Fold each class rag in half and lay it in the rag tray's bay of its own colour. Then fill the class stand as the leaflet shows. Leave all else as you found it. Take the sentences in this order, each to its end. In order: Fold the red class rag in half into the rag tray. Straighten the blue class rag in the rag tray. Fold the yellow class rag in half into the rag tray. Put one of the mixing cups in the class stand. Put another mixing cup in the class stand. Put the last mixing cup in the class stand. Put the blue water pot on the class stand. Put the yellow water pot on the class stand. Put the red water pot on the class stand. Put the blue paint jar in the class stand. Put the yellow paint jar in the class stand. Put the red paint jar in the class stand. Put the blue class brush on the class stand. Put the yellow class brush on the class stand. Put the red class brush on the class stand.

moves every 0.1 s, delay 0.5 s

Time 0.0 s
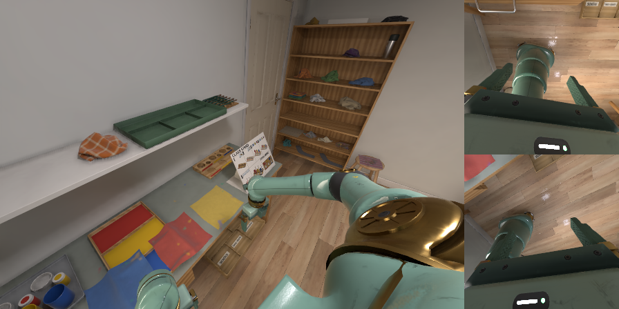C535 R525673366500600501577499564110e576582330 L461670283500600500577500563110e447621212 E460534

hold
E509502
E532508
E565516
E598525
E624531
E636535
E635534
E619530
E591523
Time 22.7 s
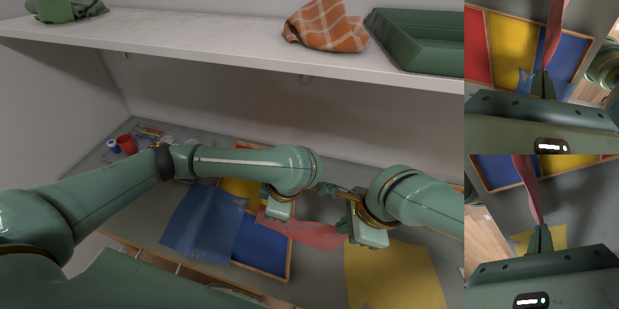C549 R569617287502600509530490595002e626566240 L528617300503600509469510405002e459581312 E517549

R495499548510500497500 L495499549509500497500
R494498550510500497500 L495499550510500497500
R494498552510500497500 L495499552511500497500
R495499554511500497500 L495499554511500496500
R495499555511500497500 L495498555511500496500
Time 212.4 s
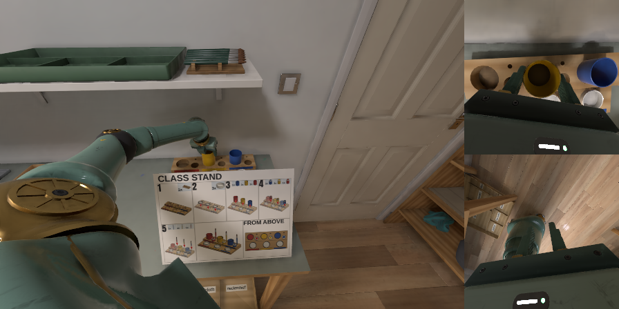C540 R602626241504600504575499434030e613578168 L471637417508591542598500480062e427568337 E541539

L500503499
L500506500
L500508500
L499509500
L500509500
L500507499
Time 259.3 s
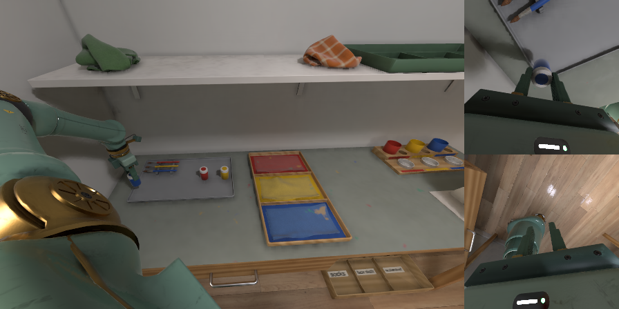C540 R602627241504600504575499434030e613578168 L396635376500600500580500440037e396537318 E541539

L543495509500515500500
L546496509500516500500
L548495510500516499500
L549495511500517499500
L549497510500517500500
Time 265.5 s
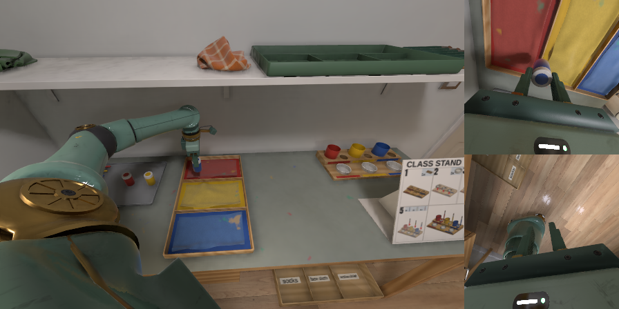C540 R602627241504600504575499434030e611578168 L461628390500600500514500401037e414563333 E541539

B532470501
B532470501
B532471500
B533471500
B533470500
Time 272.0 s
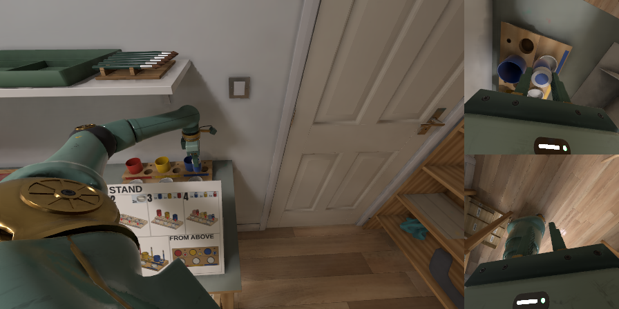C540 R602627241504600504575499434030e613578168 L461628390500600500514500401037e416563334 E541539

hold
hold
hold
hold
L504508506
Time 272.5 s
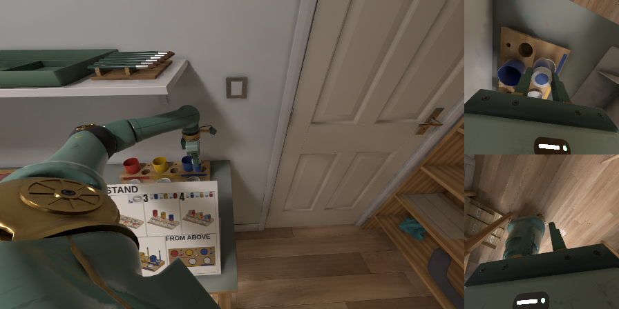C540 R602627241504600504575499434030e613578168 L461628390500600500514500401037e417563334 E541539

L508515513
L506514516
L502509517
L499504517
L499503516
L500504513
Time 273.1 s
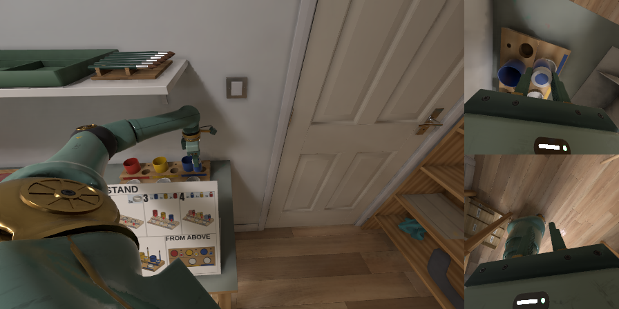C539 R602627241504600504575499434030e613578169 L462629391500600500514500401037e418564334 E541539

L500505509
L499506505
L499507501
L500505499
hold
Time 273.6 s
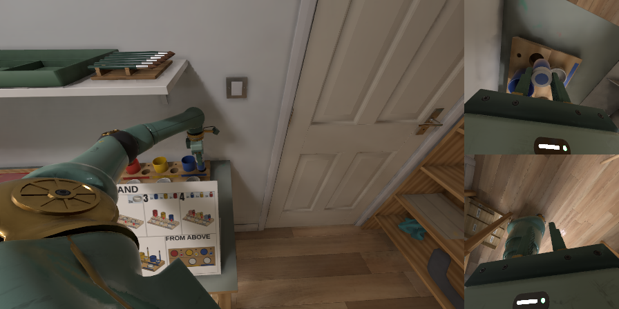C540 R602627241504600504575499434030e613578168 L463634401500600499514499401037e430569338 E541539

L500499500
hold
hold
L500501500
L500502500
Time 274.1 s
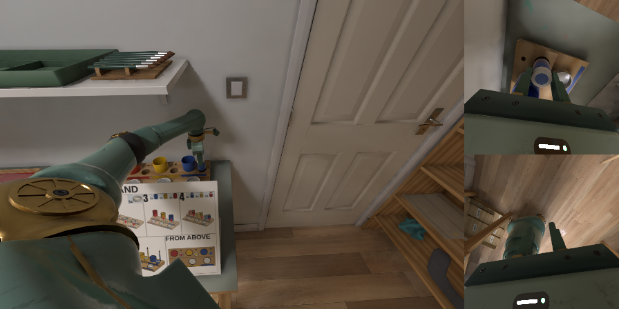C540 R602627241504600504575499434030e613578168 L463638402500600500514500401037e432570338 E541539

L500504499
L500505499
L500505500
L500504501
L500503500
L499502500
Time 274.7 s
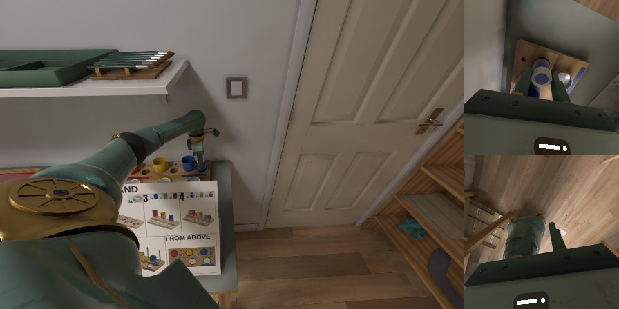C540 R602627241504600504575499434030e613578168 L463638403500600500514500401037e433571338 E541539

hold
hold
hold
L500501499
L500503499
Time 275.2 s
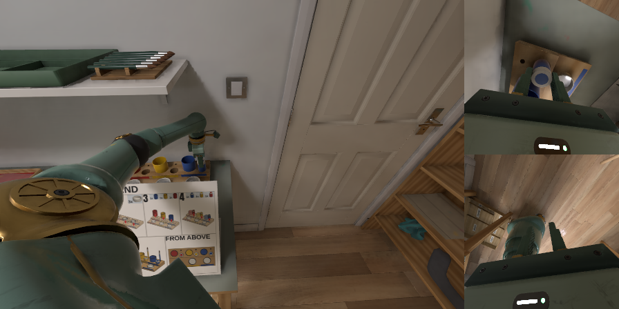C540 R602627241504600504575499434030e613578168 L463641403500600500514500401037e434572338 E541539

L500506499
L500508500
L500509500
L500509499
L500507499
L500505500
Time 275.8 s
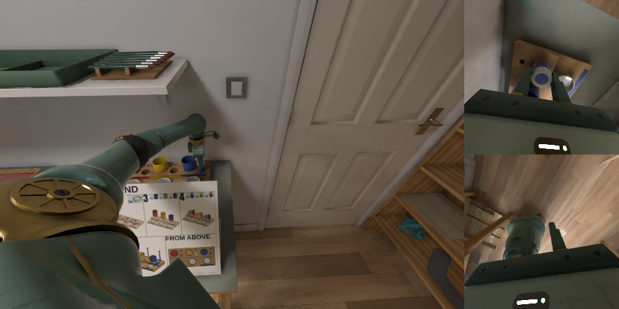C540 R602627241504600504575499434030e613578168 L463642403500600500514500401037e434573338 E541539

hold
hold
hold
L500502500
L500501500500500500514
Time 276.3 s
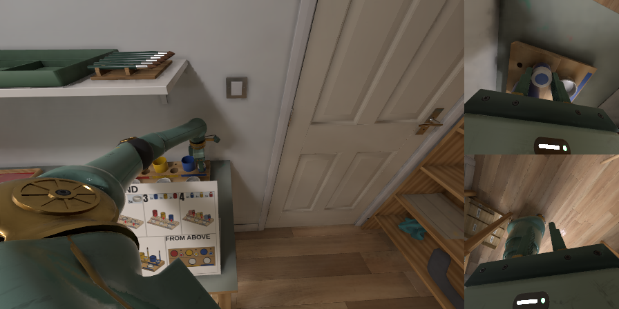C540 R602627241504600504575499434030e613578168 L463647402500600500514500401037e436574338 E541539

L500500500500500500513
L500499500
hold
hold
hold
L500497500
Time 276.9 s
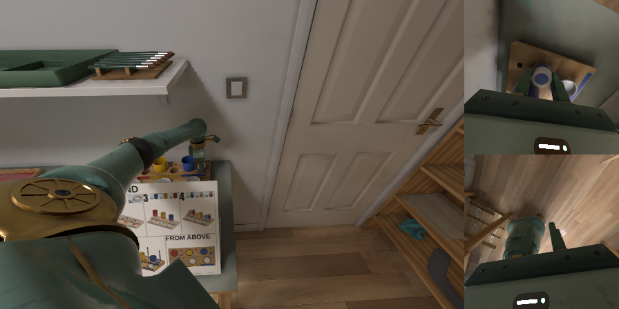C540 R602627241504600504575499434030e613578168 L463647403500600500514500401051e437574338 E541539

L499487500
L500476500
L500469500
L500469497500500500505
L499478487
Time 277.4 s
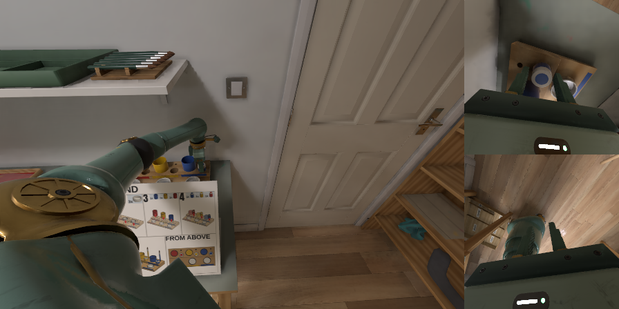C540 R602627241504600504575499434030e613578168 L463647403500600500514500401050e436574338 E541539

L497489475500500500504
L496495468
L497497468
L498499479
hold
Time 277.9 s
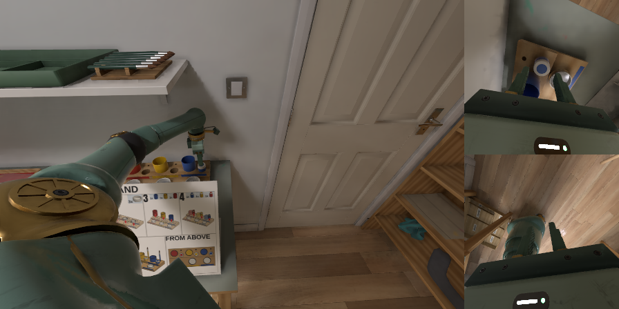C540 R602627241504600504575499434030e613578168 L463634402500600500514500401050e431569338 E541539

hold
hold
L500500499499499500500
hold
hold
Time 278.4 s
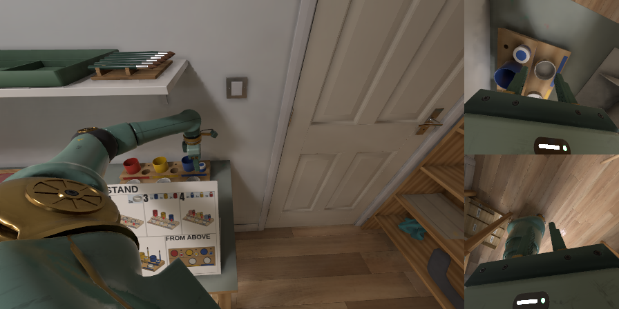C539 R602627241504600504575499434030e613578169 L462631389500600501514501401054e417564333 E541539

hold
hold
hold
B499501500
B498502500
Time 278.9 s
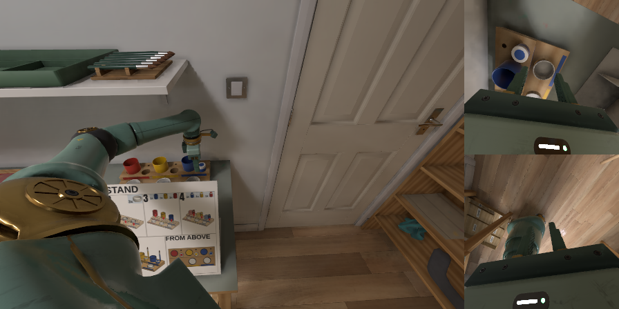C540 R602627241504600504575499434030e613578168 L462631388500600500515500401054e417564333 E541539

B497503500
B495505500
B493506500
B492507500
B491509500
B489511500
B487512499
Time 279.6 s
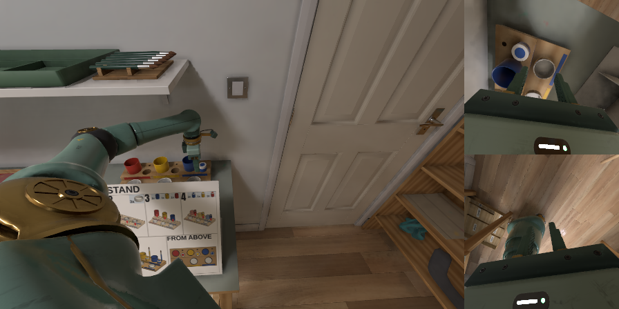C540 R602627241504600504575499434030e614578168 L462631388500600500515500401054e417564333 E541539

B486513499
B485514500
B483515500
B482517500
B481519500
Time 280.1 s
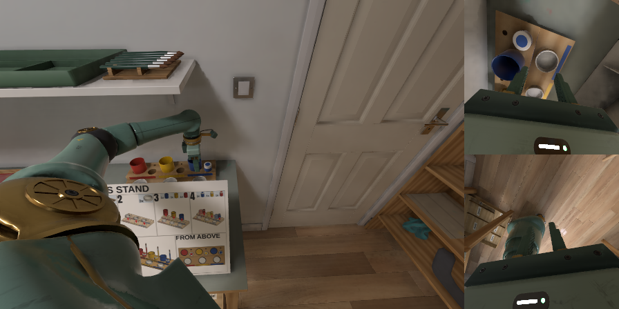C540 R602627241504600504575499434030e613578168 L462631388500600500515500401054e417564333 E541539

B479519500
B478520499
B477522499
B476523500
B474524500
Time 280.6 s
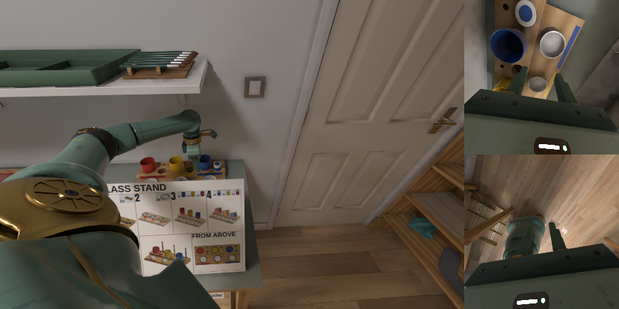C539 R602627241504600504575499434030e615578169 L462631389500600500515500401054e418564333 E541539

B473525500
B472526499
B471527499
B470528500
B470529500
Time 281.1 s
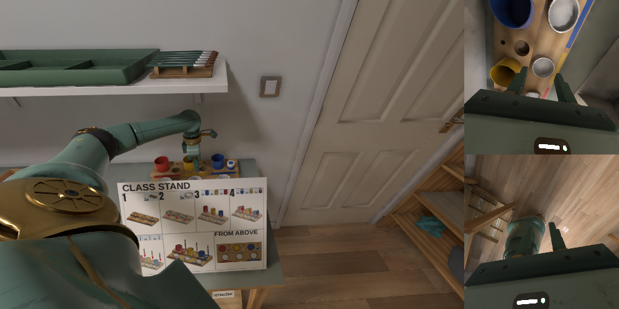C540 R602627241504600504575499434030e615578168 L462631388500600500515500401054e419564333 E541539

B469530499
B467531499
B466532500
B466532500
B465533499
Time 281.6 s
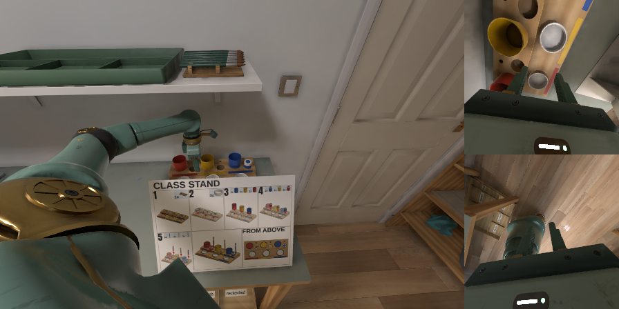C540 R602627241504600504575499434030e616578169 L462631388500600500515500401054e419564333 E541539

B464534499
B464534500
B463534500
B463535499
B462536499
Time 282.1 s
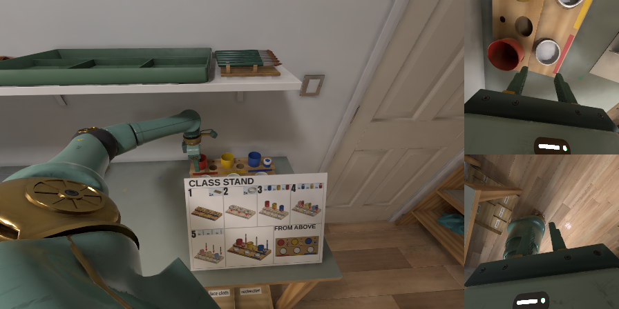C540 R602627241504600504575499434030e613578168 L462631388500600500515500401054e417564333 E541539

B462536499
B461536499
B461537500
B461537500
B461537499
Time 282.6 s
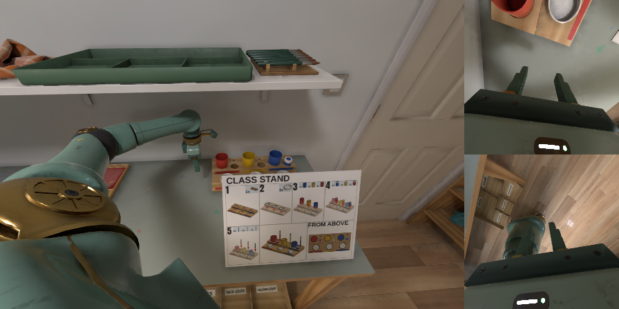C539 R602627241504600504575499434030e616578169 L462631389500600500515500401054e420564334 E541539

B460537499
B460537499
B460537500
B460538500
B461538499
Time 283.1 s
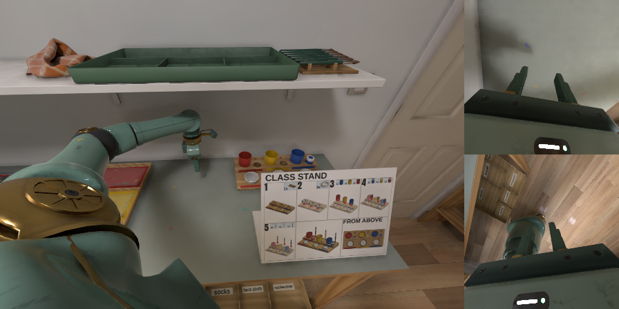C540 R602627241504600504575499434030e616578169 L462631388500600500515500401054e420564333 E541539

B461537499
B461536500
B461536499
B461537499
B462536500
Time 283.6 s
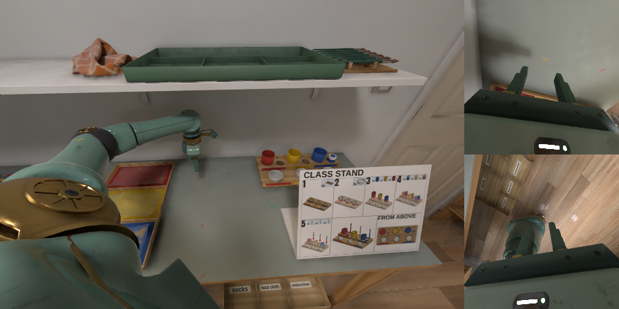C540 R602627241504600504575499434030e616578169 L462631389500600500515500401054e420564333 E541539

B462535500
B462535499
B463535499
B464534499
B465534500
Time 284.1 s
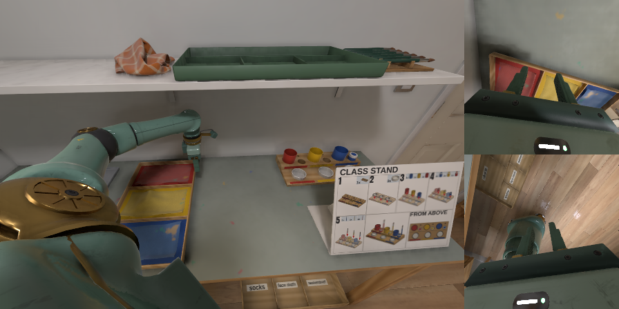C539 R602627241504600504575499434030e616578169 L462631389500600500515500401054e420564334 E541539

B465533500
B466532499
B467531499
B468530500
B468530500
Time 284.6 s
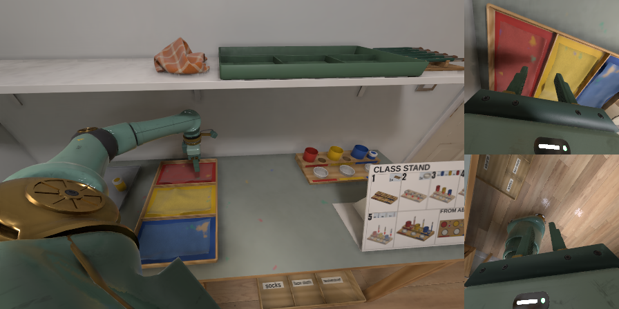C540 R602627241504600504575499434030e613578168 L462631388500600500515500401054e417564333 E541539

B469529499
B470528499
B471527500
B473526500
B474525499
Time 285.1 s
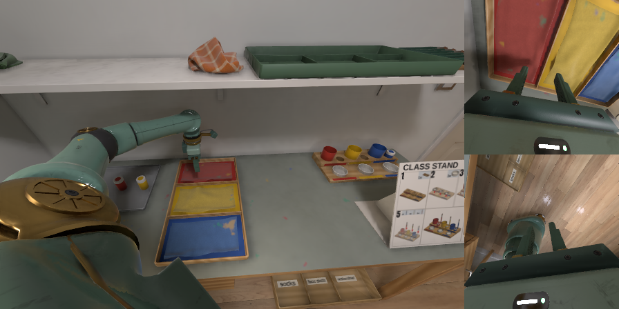C540 R602627241504600504575499434030e616578169 L462631388500600500515500401054e419564333 E541539

B475524499
B476523500
B477521500
B478520500
B479519500
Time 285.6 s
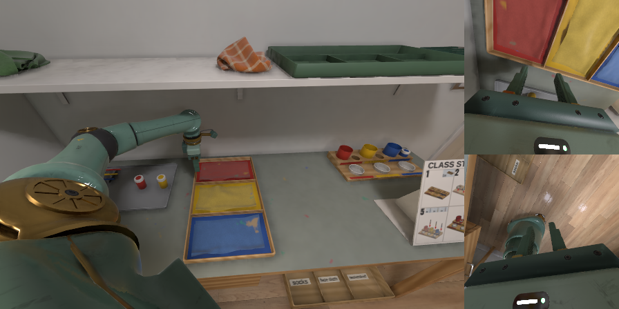C540 R602627241504600504575499434030e615578169 L462631389500600500515500401054e419564333 E541539

B481518499
B482517499
B484516500
B485514500
B486512500
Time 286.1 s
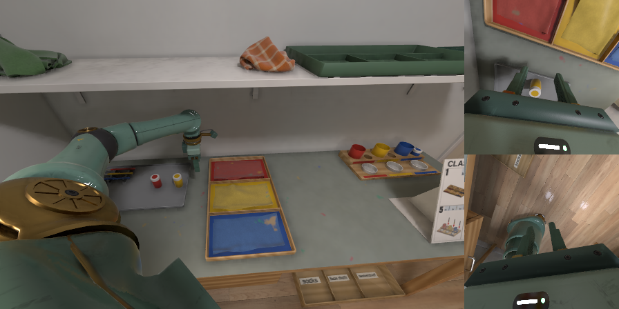C540 R602627241504600504575499434030e615578169 L462631389500600500515500401054e419564333 E541539

B488511500
B489510500
B491509500
B492508500
B494506500
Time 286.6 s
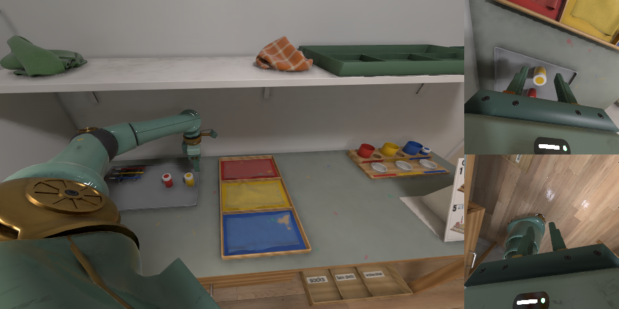C540 R602627241504600504575499434030e614578168 L462631388500600500515500401054e418564333 E541539

B495504500
B497503500
B498502500
hold
hold
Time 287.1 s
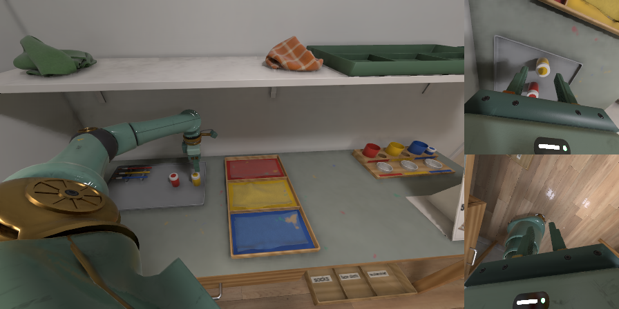C540 R602627241504600504575499434030e614578168 L462631388500600500515500401054e418564333 E541539

hold
L499506498
L497514496
L497519495
L497520495
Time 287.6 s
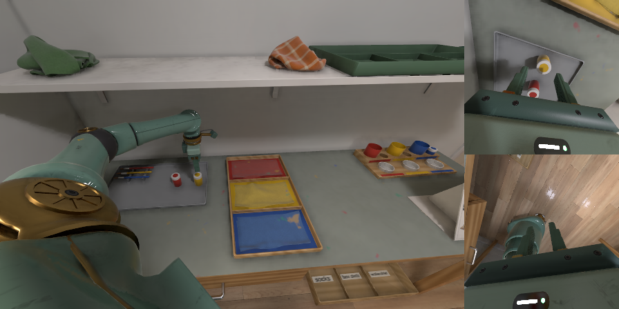C540 R602627241504600504575499434030e613578168 L462631388500600500515500401054e417564333 E541539

L499519497
L500516499
L500514500
L499513500
L500510499
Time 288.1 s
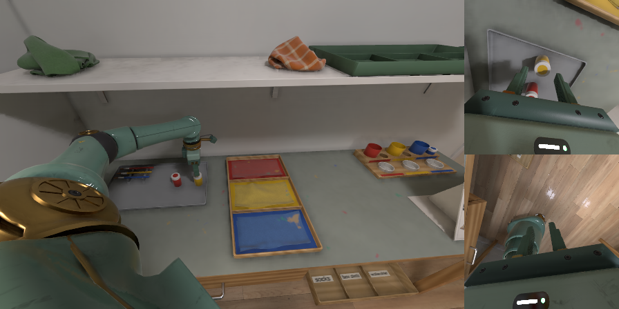C540 R602627241504600504575499434030e613578168 L461638387500600500515500401054e417566333 E541539

L500506499
hold
L500500500
L500500500501499500494
hold
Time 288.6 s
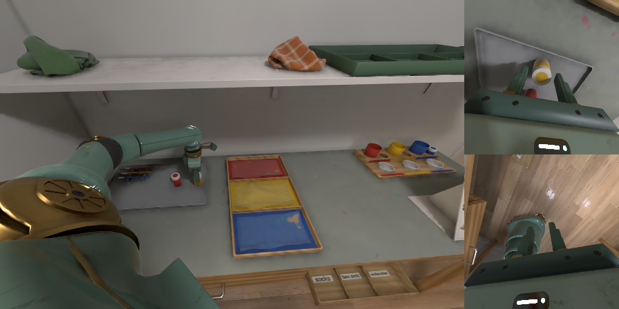C540 R602627241504600504575499434030e613578168 L461646387500600500515500401054e418570332 E541539

L500499500500500500494
hold
L500500500500500500494
hold
L499500499500500500494
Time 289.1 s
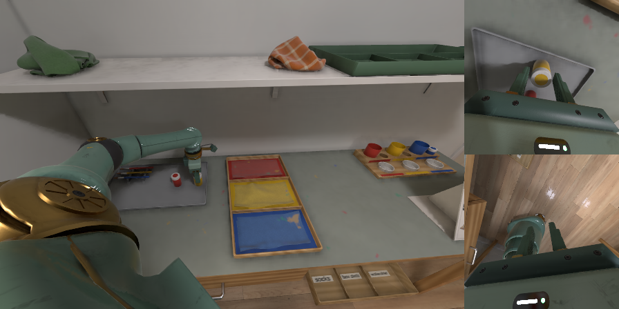C540 R602627241504600504575499434030e613578168 L461647386500600500516500401048e419571332 E541539

hold
L500500500
hold
hold
hold
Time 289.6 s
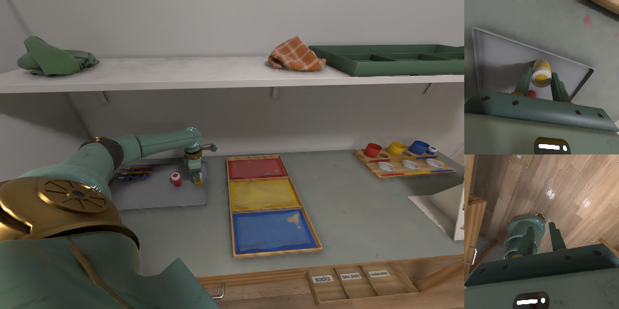C540 R602627241504600504575499434030e613578168 L461647387500600500516500401037e419571332 E541539

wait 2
L500496500
L500491500
L500485500
L499480499
L499476499
L500473501
L501471509
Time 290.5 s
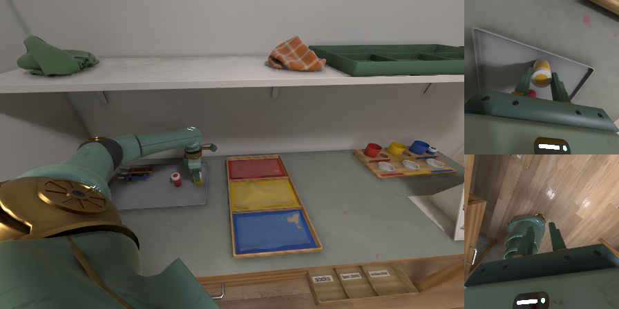C540 R602627241504600504575499434030e613578168 L461646386500600500516500401037e418570332 E541539

L502471515500501500500
L501481511
hold
hold
hold
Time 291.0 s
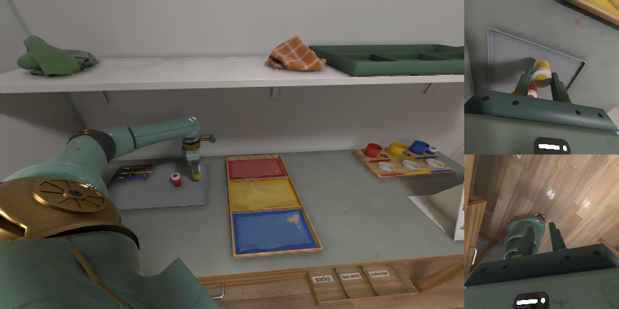C540 R602627241504600504575499434030e613578168 L461634387500600500516500401037e416565332 E541539

hold
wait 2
B502499500
B503497500
B504496500
B505495500
